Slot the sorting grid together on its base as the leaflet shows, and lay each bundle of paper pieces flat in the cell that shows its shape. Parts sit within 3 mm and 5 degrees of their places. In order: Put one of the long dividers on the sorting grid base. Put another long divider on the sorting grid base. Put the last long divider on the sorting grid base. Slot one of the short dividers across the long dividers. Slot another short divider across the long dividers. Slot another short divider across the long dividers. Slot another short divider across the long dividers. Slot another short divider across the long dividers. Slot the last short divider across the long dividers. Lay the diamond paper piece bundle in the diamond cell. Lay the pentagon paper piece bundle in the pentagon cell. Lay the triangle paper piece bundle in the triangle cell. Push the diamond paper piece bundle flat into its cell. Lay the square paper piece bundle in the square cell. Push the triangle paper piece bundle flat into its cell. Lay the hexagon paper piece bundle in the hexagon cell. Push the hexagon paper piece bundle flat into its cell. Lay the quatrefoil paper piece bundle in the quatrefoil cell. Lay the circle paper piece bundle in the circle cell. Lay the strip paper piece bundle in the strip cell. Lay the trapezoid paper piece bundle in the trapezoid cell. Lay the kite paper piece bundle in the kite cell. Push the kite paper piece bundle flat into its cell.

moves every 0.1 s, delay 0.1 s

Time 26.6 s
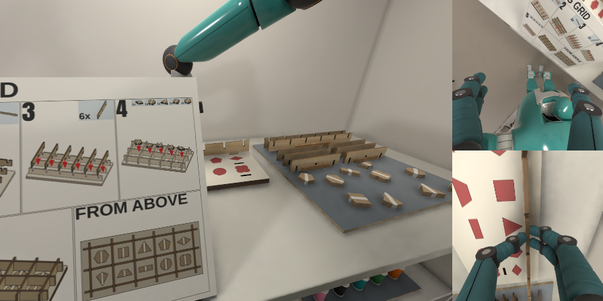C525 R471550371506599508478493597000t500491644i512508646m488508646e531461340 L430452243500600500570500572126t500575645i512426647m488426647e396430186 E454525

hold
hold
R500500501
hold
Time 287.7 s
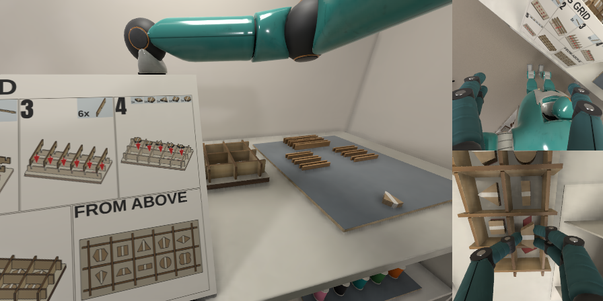C525 R461546339501600500524500403016t500483646i512516646m488516647e536484337 L431454239500600500569500572126t500575645i512426647m488426647e398431182 E454525

R501507501
hold
hold
hold
R500501499500501500500i500496499
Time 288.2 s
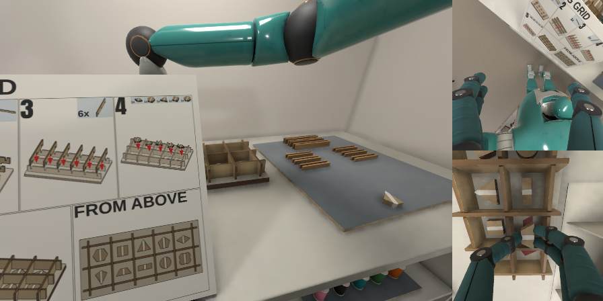C525 R461548340500600500525500403016t500483646i512516646m488516647e536485336 L431454239500600500569500572126t500575645i512426647m488426647e398431182 E454525

R500503499t500506498
R500504499500501500500m500495499
R500503499i500497499m500496499
R500502499t500505498
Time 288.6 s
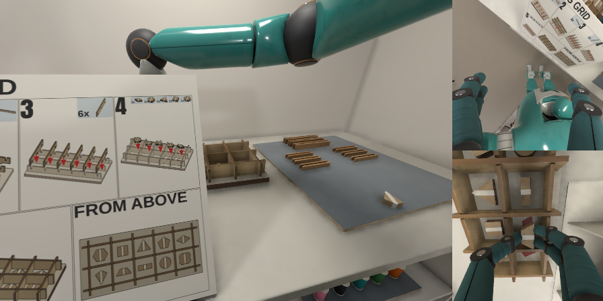C525 R461550339500600500523500403016t500483646i512517647m488516647e536486336 L431454239500600500569500572126t500575645i512426647m488426647e398431182 E454525

hold
hold
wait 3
R500499501
hold
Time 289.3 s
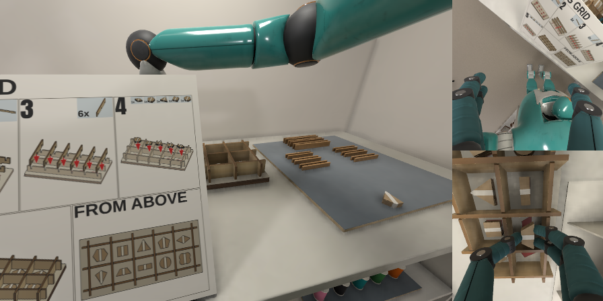C525 R461550339500600500523500403016t500483645i512517647m488516647e536486336 L431454239500600500569500572126t500575645i512426647m488426647e398431182 E454525

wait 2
Rt500502499i500498499m500498499
Rt500499500i500499500m500499500
Rt500499500i500502500m500502500
Rt500498500i500503500m500503500
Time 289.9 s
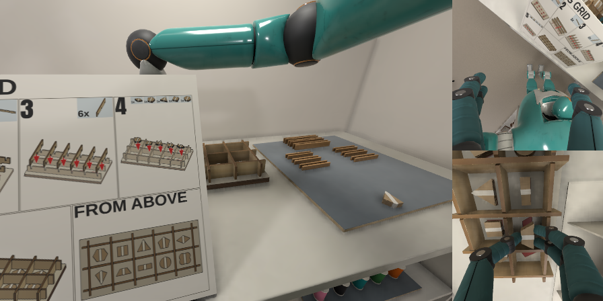C525 R461550339500600500523500403018t500482646i512517647m488516647e536486336 L431454239500600500569500572126t500575645i512426647m488426647e398431182 E454525

Rt500497500i500505500m500504500
Rt500496500m500504500
Ri500502500
hold
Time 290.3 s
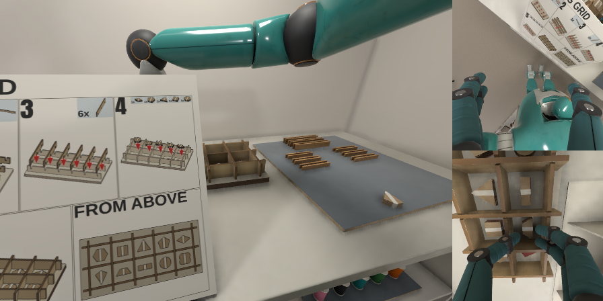C525 R461550339500600500523500403025t500479646i512521647m488520647e536486336 L431454239500600500569500572126t500575645i512426647m488426647e398431182 E454525

hold
hold
R501493499
R502486500500501500500
R510484501500504500500
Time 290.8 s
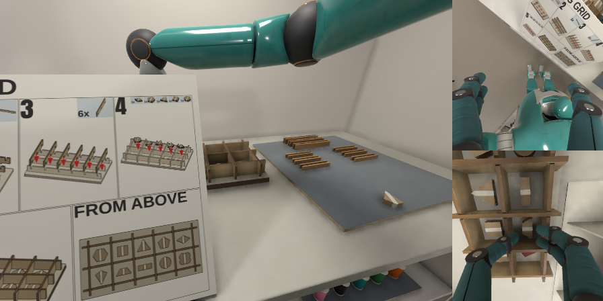C525 R461549339500600500523500403027t500477646i512521647m488522647e536485336 L431454239500600500569500572126t500575645i512426647m488426647e398431182 E454525

R522488503500508499500i500501500
R536494505500512500500
R545499506500515500500t500499500m500501500
R551501508499517500500
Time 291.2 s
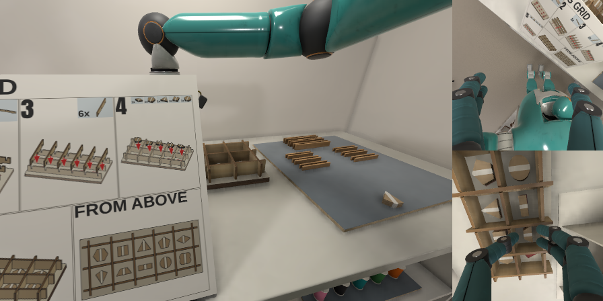C525 R470543340500600501512501401028t500477646i512522647m488522647e545482338 L431454239500600500569500572126t500575645i512426647m488426647e398431182 E454525

R552500509499518500500t500499500i500501500e550485499
R554500507500518499500t500499500
R553500505500518499500t500499500i500501500m500501499
R552499503499519500500
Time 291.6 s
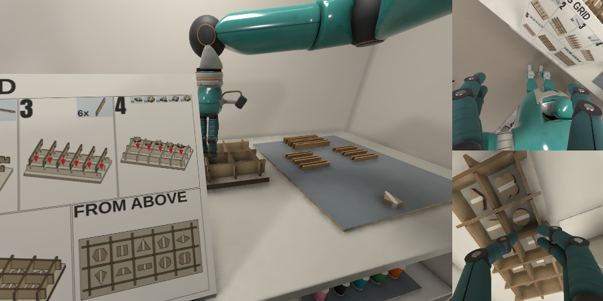C525 R493544344500600501486501401029t500476646i512523647m488522647e567476338 L431454239500600500569500572126t500575645i512426647m488426647e398431182 E454525

R551499501500519500500t500499500i500501500m500502500
R550500497500518500500
R549500494500518500500m500501500
R548500490499519500500
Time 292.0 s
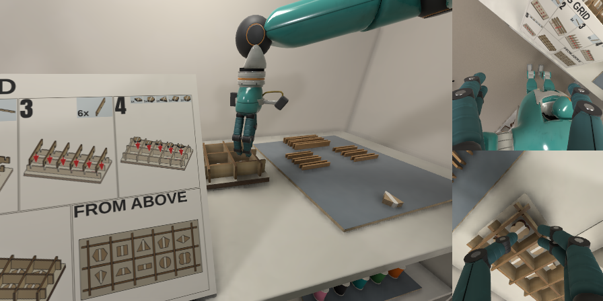C525 R515543344500600501458501409032t500475646i512524647m488524647e587466332 L431454239500600500569500572126t500575645i512426647m488426647e398431182 E454525

R547501487499519500500t500499500i500501500
R548500484499519499500
R547499483500519499500
R546499483500518500500
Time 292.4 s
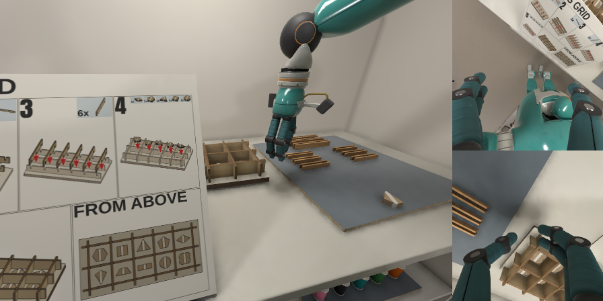C525 R536544339500600500434500425033t500474646i512524647m488524647e599449321 L431454239500600500569500572126t500575645i512426647m488426647e398431182 E454525

R545501482500518500500m500501500
R545501482499519500500e507467471
R545501482499519500500e505470471
R546500481500519500500e502472472
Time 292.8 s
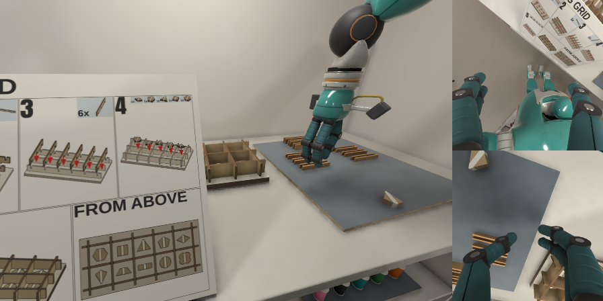C525 R556544331500600500416500446034t500474646i512525647m488525647e604433308 L431454239500600500569500572126t500575645i512426647m488426647e398431182 E454525

R546501480500518500500t500499500i500501500m500501500
R545500482500518500500
R544502483499518499500
R539507484500517499500
